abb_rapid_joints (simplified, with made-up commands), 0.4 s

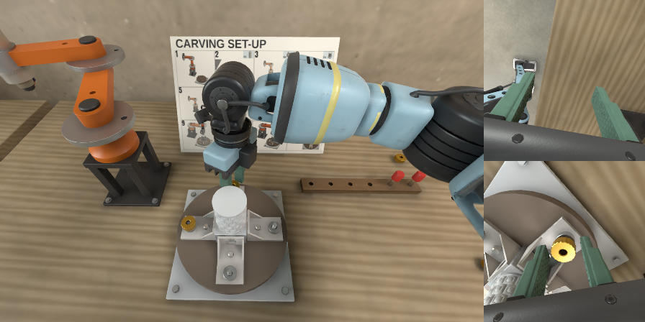R joints 117 10 -88 88 -85 93 -160, 467 18 85, -14 0 -99, 84 -52 -12, 37. L joints 106 113 -56 132 -72 101 -68, 262 480 207, 1 1 -100, 100 -2 1, 68. Torso joints 352. Base. Head 0 50. Camera 210 0 468, 64 0 -77, 0 -100 0
T_ROB_R: MoveAbsJ [117.5,9.5,-87.7,88.2,-85.3,93.1,-159.8], v10, fine, tool0;
T_ROB_R: g_MoveTo 37.1;
T_ROB_L: MoveAbsJ [106.3,113.3,-55.9,132.4,-72.1,100.8,-68.3], v10, fine, tool0;
T_ROB_L: g_MoveTo 67.9;
Set_torso [351.9];
Set_base [0.0,0.0,0.0];
Set_head [0.0,50.0];

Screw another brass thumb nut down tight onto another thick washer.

T_ROB_R: MoveAbsJ [117.5,9.4,-87.7,88.1,-85.3,93.1,-160.0], v10, fine, tool0;
T_ROB_R: g_MoveTo 0.1;
Set_head [0.1,50.0];
